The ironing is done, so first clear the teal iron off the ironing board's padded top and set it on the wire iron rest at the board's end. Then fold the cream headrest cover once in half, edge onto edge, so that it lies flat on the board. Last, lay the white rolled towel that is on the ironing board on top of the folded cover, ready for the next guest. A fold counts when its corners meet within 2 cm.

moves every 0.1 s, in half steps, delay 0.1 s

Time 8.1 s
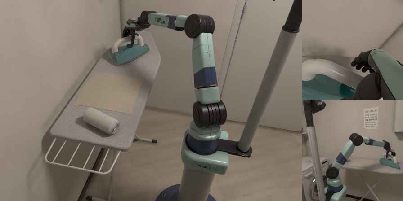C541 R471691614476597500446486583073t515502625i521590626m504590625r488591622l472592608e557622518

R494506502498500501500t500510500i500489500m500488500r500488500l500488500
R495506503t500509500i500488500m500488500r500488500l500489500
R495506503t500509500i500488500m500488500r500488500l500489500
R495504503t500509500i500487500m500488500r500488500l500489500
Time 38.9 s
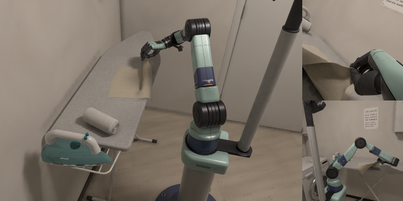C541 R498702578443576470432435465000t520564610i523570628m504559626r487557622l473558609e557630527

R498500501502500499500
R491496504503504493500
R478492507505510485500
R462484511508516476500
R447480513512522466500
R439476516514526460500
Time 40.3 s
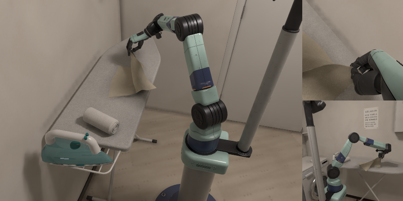C541 R480696584477597495405476480000t521565609i523572628m504558626r487557622l473558609e543620510

hold
hold
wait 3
R488510500500504493500
R474522500501506487500
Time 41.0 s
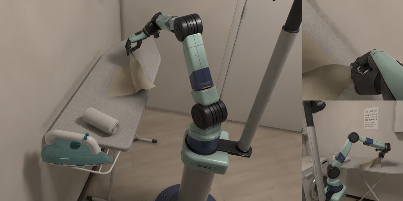C541 R479695584479598497404479482000t521565609i523572628m504558626r487557622l473558609e543619509

R454538499502510477500
R441552500502514470500
R433564500502518466500
R431570500502520463500
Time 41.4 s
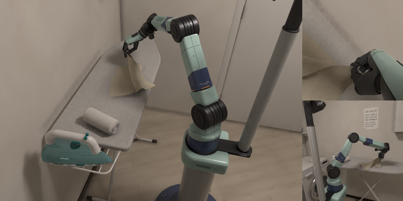C541 R474700584488599498402488486000t521565609i523572628m504558626r487557622l473558609e538621509

R436570501503518465500e420538490
R445564500504516469500
R460552500504512476500
R472540501502510482500
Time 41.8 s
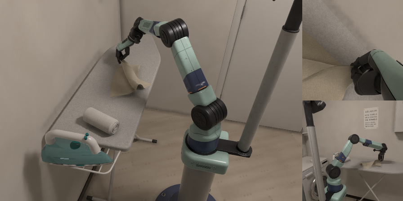C541 R465710584506600499400506495000t521566609i523572628m504558626r487557622l473558609e527626508

R486524500502506489500
hold
R497504499
hold
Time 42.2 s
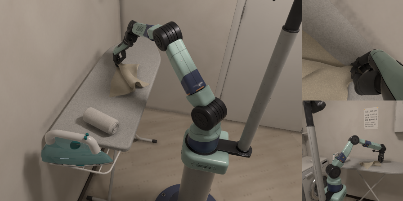C541 R462715584514599500401514499000t521566608i523572628m504558626r487557622l473558609e522629507

hold
hold
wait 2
R500498500t495467515i498494496m500511499r500512500l499511500
Rt493435515i497503496m500517498r500519500l500517500
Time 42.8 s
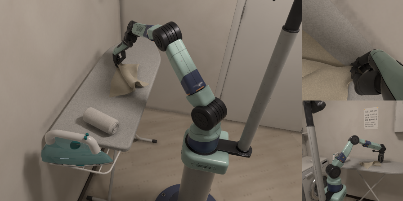C541 R462715584514599500401514500000t521566608i523572628m504558626r487557622l473558609e522629507

R500496500t493428512i497504495m500521497l500515500
R500492500t497467503i499507499m500511500l501510499
R498478501t500503500i501503501m500502501
R500458500t503517501l500502500
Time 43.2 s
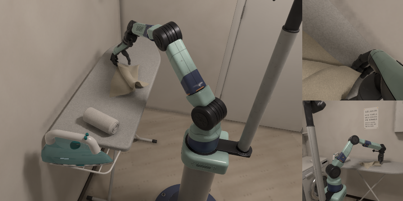C541 R462715584514599500401514500060t514501624i520574624m504578624r487575622l472575609e522629507

R502432496t502512500
R512410490499498503500t500506499
R537400476499496510500
R563406462498494516500t499501500
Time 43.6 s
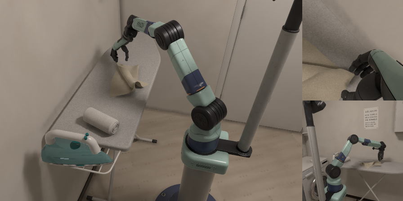C541 R463705583513599500401513499043t516518624i521575625m504575625r487576622l473577609e524627505

R590426447500492522500
R605450434499490524500
R617472427499490527500e595430434
R622488424497490528500
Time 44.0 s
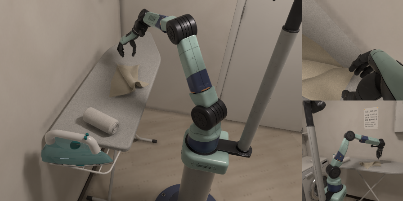C541 R475694576503600500400503495042t515518624i521575625m504575625r487576622l473577609e535616498

R623502421497490528500
R623510421497490528500
R621518422497488528500
R619524423497488528500
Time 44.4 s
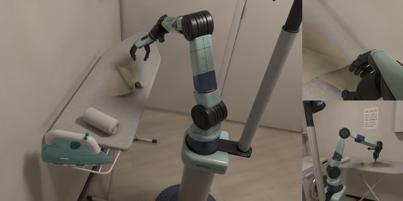C541 R493694565488599499401488490042t515518625i521575625m504575625r487576622l473577609e549608489

R613526427497488525500
R603526431496490524500
R586522442496492519500
R569518453495494515500
